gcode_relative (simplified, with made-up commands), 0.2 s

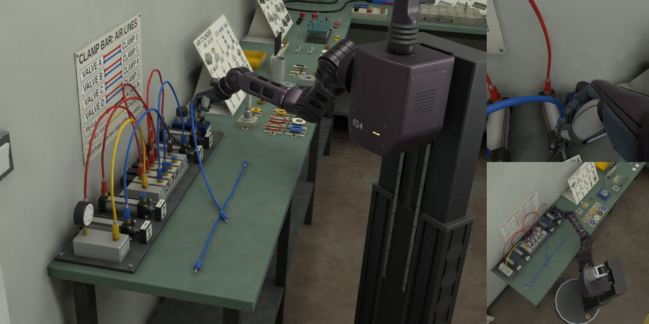R 173 -714 106, 51 3 -86, 5 -100 0, 9, tips 13 24 104, 12 55 105, 6 37 62, -8 33 55, -18 32 50. Base. Camera 1131 990 924, -50 -74 -45, -84 55 3

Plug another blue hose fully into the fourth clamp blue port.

G91 G1 X-0.1 Y0.0 Z0.6 A-0.2 B0.2 C0.0 S8.6
M100 (index) 0.5 -1.8 -0.3
